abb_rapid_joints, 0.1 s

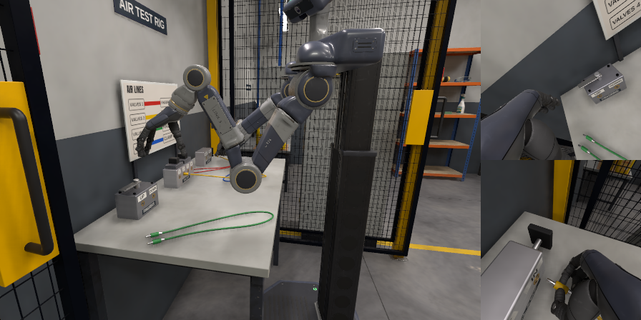R joints 11 53 75 63 -42 -53 35, 501 -601 36, 45 17 -87, -11 -96 -24, 0, tips 18 36 105, 19 57 107, 6 45 63, -10 43 56, -22 42 51. L joints 6 40 2 111 4 -114 -5, 498 236 263, 0 0 -100, -100 0 0, 96, tips 15 12 123, 21 -106 124, 4 -106 125, -13 -107 122, -28 -104 102. Torso joints 620. Base. Camera 210 941 430, 9 -96 -26, -100 -9 0
T_ROB_R: MoveAbsJ [10.7,53.0,74.9,62.5,-41.7,-53.3,34.8], vmax, fine, tool0;
T_ROB_R: g_MoveTo 0.0;
T_ROB_R: Set_thumb [18.3,36.0,105.3];
T_ROB_R: Set_index [18.8,56.6,107.4];
T_ROB_R: Set_middle [6.4,44.8,62.7];
T_ROB_R: Set_ring [-10.2,43.4,55.7];
T_ROB_R: Set_little [-21.8,41.6,51.0];
T_ROB_L: MoveAbsJ [6.5,40.1,1.7,111.2,4.2,-114.5,-5.1], vmax, fine, tool0;
T_ROB_L: g_MoveTo 96.0;
T_ROB_L: Set_thumb [15.0,12.0,123.1];
T_ROB_L: Set_index [21.1,-105.7,124.2];
T_ROB_L: Set_middle [4.0,-106.2,125.3];
T_ROB_L: Set_ring [-12.6,-106.9,121.5];
T_ROB_L: Set_little [-28.2,-104.4,102.2];
Set_torso [620.1];
Set_base [0.0,0.0,0.0];

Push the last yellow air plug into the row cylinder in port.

T_ROB_R: MoveAbsJ [10.6,52.9,75.0,62.6,-41.4,-53.1,34.9], vmax, fine, tool0;
T_ROB_R: Set_thumb [20.3,53.0,95.3];
T_ROB_R: Set_index [22.8,39.6,96.4];
T_ROB_R: Set_middle [6.4,44.5,62.8];
T_ROB_R: Set_ring [-10.4,43.7,55.4];
T_ROB_R: Set_little [-21.3,41.0,51.7];
Set_base [0.1,0.0,0.0];
